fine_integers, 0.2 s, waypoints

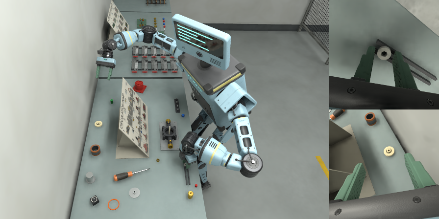R 622 -317 255, 45 64 -62, 81 -58 0, 65. L 352 320 26, 0 0 -100, -1 100 0, 30. Base. Camera 852 988 1260, -33 -63 -70, -91 42 4
62158,-31655,25514,-22355,-11508,-10816,6454,35155,31952,2625,86,-31381,-35,2989,0,0,0

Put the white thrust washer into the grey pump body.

62154,-31665,25519,-22356,-11505,-10813,6454,35124,31970,2302,90,-31379,-35,2989,4,1,1
